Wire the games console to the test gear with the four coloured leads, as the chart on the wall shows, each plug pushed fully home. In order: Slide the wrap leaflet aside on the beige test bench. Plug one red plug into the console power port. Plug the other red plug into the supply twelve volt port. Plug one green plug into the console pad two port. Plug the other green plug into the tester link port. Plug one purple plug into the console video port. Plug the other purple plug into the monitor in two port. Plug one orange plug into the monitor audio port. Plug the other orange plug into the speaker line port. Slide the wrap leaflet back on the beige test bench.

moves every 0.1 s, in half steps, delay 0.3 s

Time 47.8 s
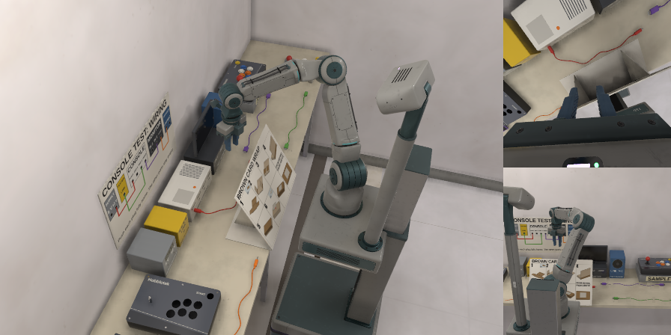C546 R487792559499600499566501575030e574722580

hold
R502502499500500500500
R500502497
hold
hold
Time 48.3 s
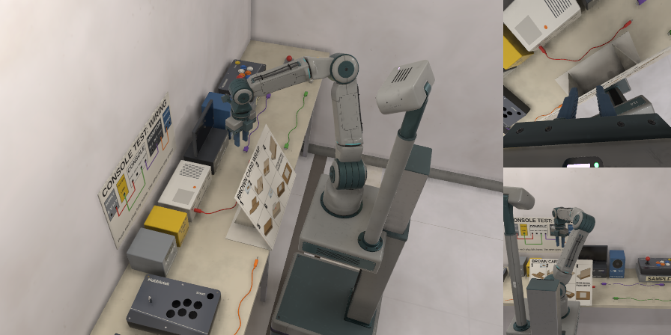C546 R493791561500600499570500571030e578721579

R502500499
R503496500501502502500
R504490505501504502500
R505486506501506504500
R506482508501506504500
R509478511502506506500
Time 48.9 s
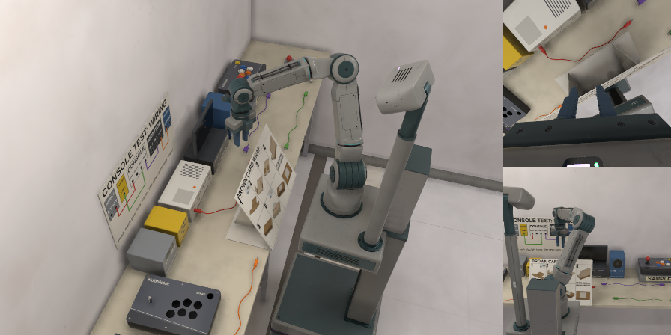C546 R493790562499600500571501571030e579721578

R509474514502508506500
R510472515504510507500
R511470517504512507500
R513466515505512506500e530488477
R514464517505512506500e531486472
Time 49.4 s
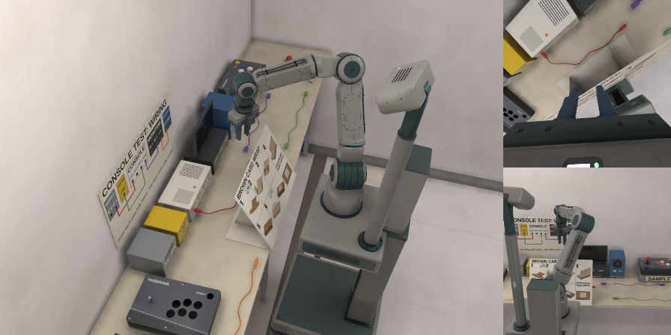C546 R494784565495600501575503566030e585719576

R514464517505514506500e531486469
R517466517505514506500e530488467
R517466517506514508500e527488464
R514466517508516506500e525486461
R513466515507516505500e518486456
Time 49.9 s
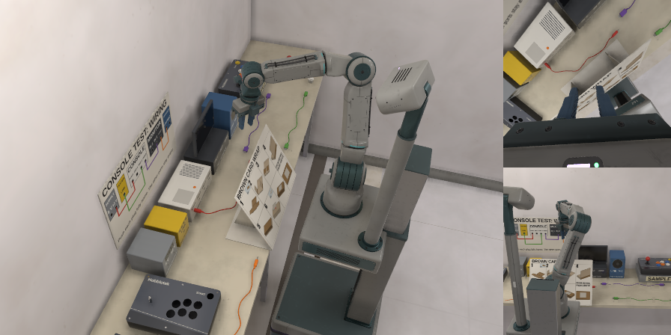C546 R497775570489599506581506558030e592715568

R513470515507516505500e514488454
R512474514508516504500e510490453
R512478514507516502500e503488451
R507484515507516499500e497490450
R504490517507518499500e492490452
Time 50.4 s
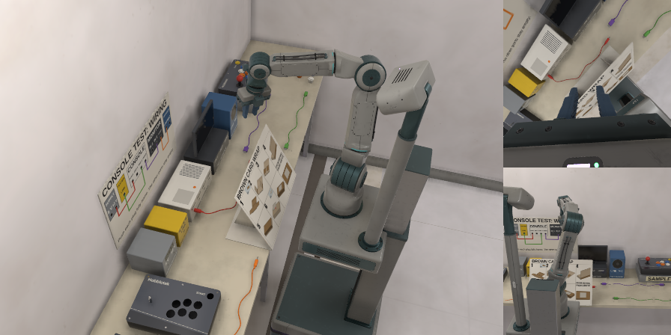C546 R501767575485598513588507547030e597712556

R501496520506518498500e484492453
R497500521504516499500e477494457
R494504521505516496500e471496462
R492510522503516495500e466496469
R492516525501516494500e463498474
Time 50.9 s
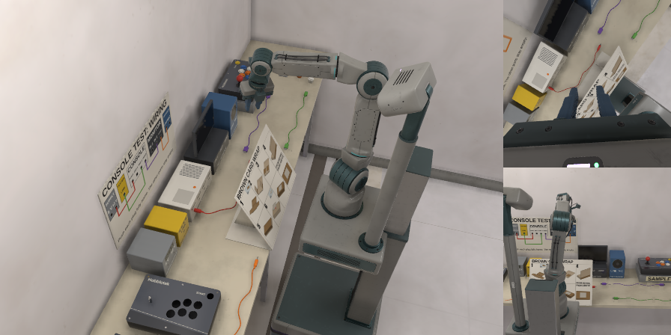C546 R503763579488597521594505533030e594710545

R492522528499516496500e462500480
R492526530499516496500
R493528532498516494500
R493532535496516493500
R494536536495516494500e458506506
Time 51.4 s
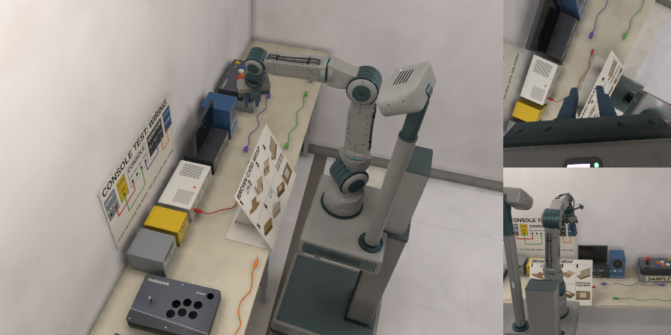C546 R501765585494597523598501521030e587709539

R495538538493516495500e462506514
R499540540493516495500e464506522
R499542540492514496500e465508524
R499540537492514496500e469508526
R504538536492514496500e471510527
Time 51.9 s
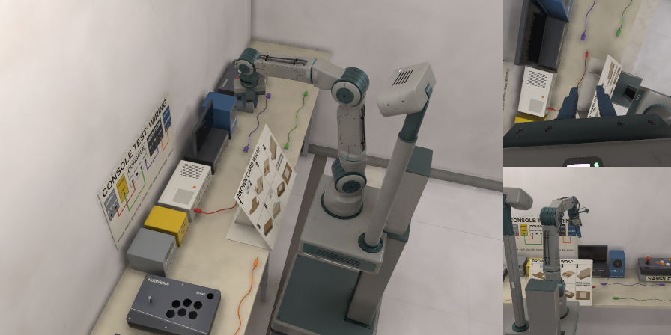C546 R501774594503598519600496506030e574711540

R504536533490512498500e475508529
R504534530490510498500e480510529
R506532529492510499500e483508530
R508530525492512499500e487508529
R508528522493510501500e490508529
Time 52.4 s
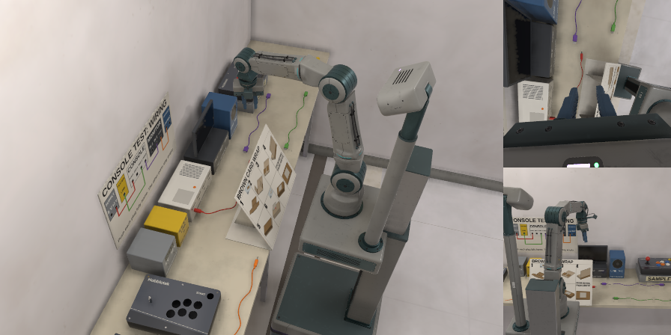C546 R501783604508599510600493495030e567713547

R510524518493508501500e492508528
R510518512493508501500e493508526
R509516511e494506524
R507516512496506501500e494506521
R508512509496504501500e494506518
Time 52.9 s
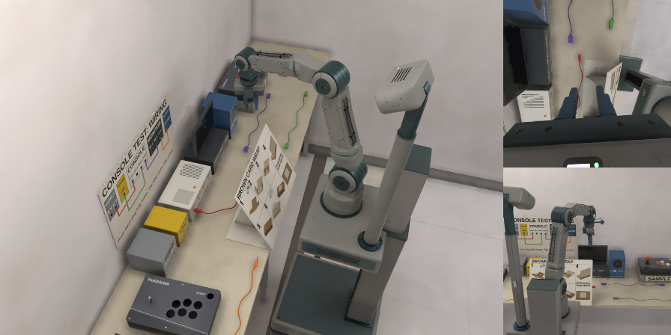C546 R503790611509600502599492487030e565715554

R505508506e496506517
R504506502498502501500
hold
hold
hold
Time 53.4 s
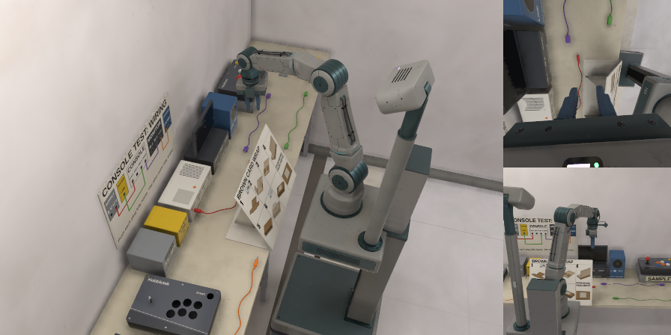C546 R504793614508600498598492484030e564716556

R497506497
R494516499
R491532502500500497500
R487546506
R482564507499500496500
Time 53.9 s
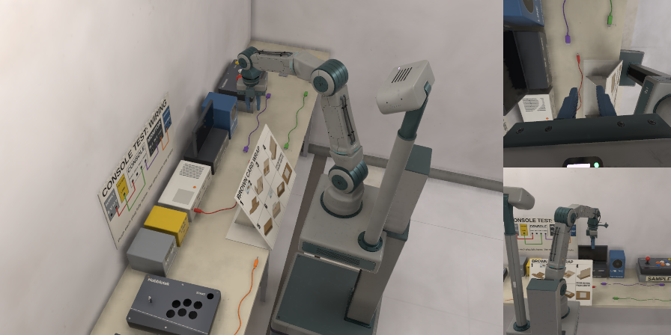C546 R504794615508600498598492483030e564716557

R481576508499500496500
R481582508501500494500
R484584508501500494497
R488584505499500496500
R491586502499500496500
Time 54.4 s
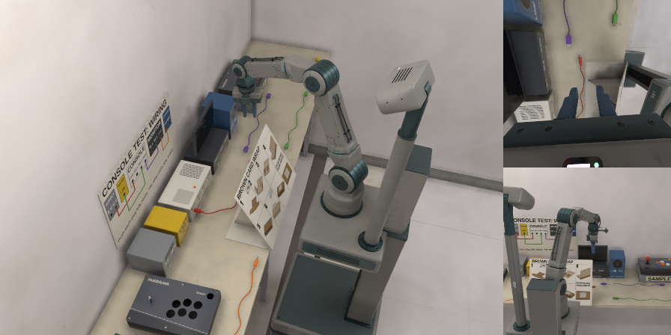C546 R500806617511599497598489483030e557720562

R494586499499498496500
R497586497
R500586497502500499500
R505586496
R506586495
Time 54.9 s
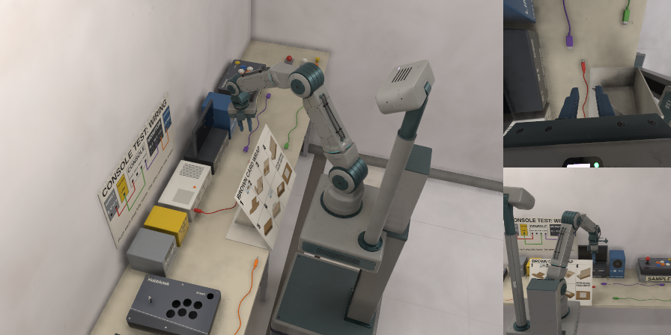C546 R497828618516599496597484483027e547727569

R508586494
R511586491
R511584491e479538531
R514574491
R513560494
